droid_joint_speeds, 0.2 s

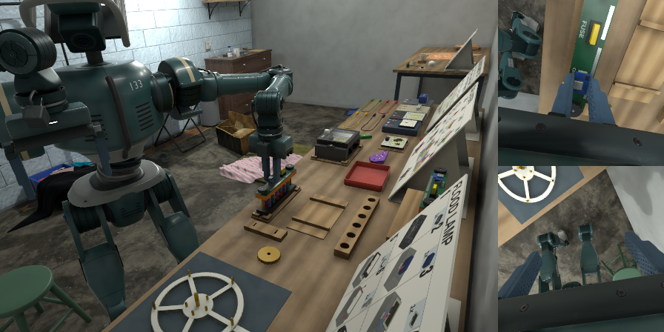R joints -36 142 57 111 -50 82 -122, 379 -161 1083, 0 0 -100, 0 -100 0, 110. L joints 73 77 -74 128 -94 92 -20, 343 312 902, 0 1 -100, 94 34 0, 19. Torso joints 346. Base. Camera 969 -195 1328, -74 51 -44, 59 80 -6

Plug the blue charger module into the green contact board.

[-0.01, 0.01, 0.00, -0.01, 0.00, 0.00, 0.00, 0.00, -0.03, -0.01, -0.02, -0.04, -0.03, -0.03, -0.03, 0.64, 0.001, 0.000, 0.000, 0.00]
